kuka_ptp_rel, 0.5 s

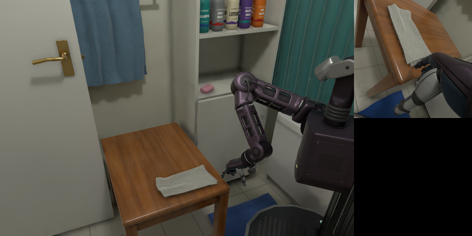R joints 113 0 -131 138 -124 76 -25, 340 5 545, -5 1 -100, 98 -17 -5, 59, tips 13 -9 103, 13 88 104, 5 36 62, -8 34 55, -18 33 50. Torso joints 298. Camera 239 829 1299, 34 -80 -49, -92 -38 -2

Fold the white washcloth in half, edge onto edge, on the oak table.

PTP_REL {A1 5.97, A2 -0.56, A3 0.86, A4 4.06, A5 3.10, A6 -1.58, A7 2.21}
GRIP(59.4)
